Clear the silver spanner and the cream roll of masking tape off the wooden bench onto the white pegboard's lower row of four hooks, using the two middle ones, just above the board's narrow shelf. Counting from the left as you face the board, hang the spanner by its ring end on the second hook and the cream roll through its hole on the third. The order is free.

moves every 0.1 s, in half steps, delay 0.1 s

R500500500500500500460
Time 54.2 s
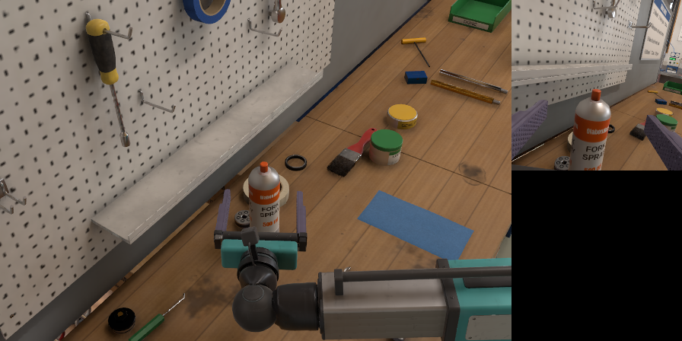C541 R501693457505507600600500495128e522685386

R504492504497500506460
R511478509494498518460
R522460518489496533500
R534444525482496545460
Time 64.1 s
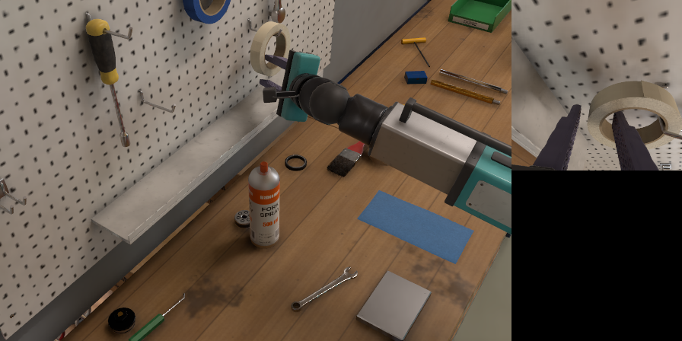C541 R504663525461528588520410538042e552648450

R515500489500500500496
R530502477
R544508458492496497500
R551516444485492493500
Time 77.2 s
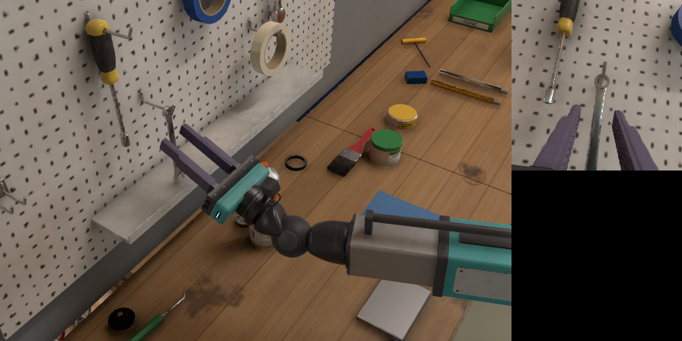C541 R460657459425461553557500582042e537682415

R534516477
R556528461
R571538450
R575540447
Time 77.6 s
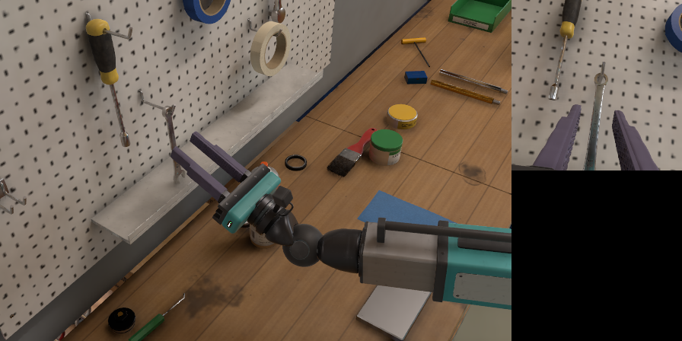C541 R467660454424461553557500582042e544685411

R573538448
R560530459
R543522472
R522512484
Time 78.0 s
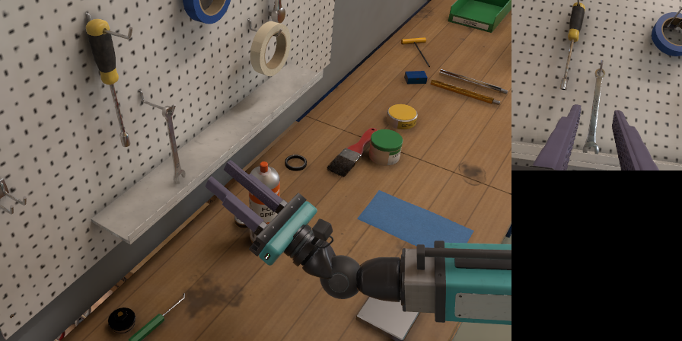C541 R482668443425461553557500582042e559691401

hold
hold
hold
hold
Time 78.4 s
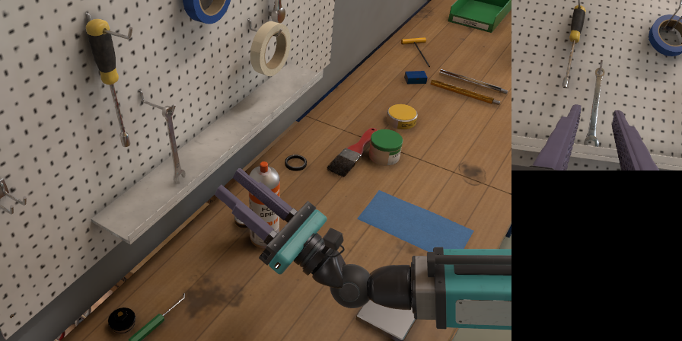C541 R485670441425461553557500582042e562692400

hold
hold
hold
hold
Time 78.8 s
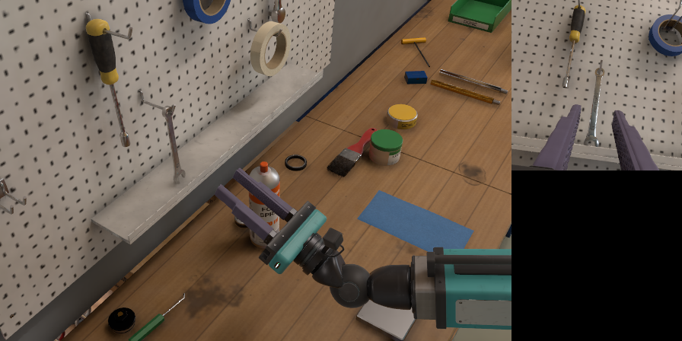C541 R485670441425461553557500582042e562692400

hold
hold
hold
hold
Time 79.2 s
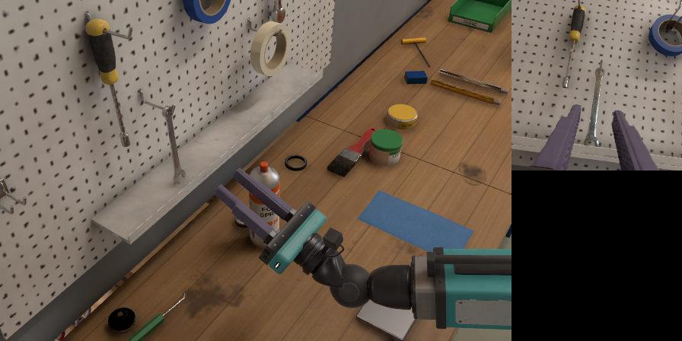C541 R485670441425461553557500582042e562692400

done
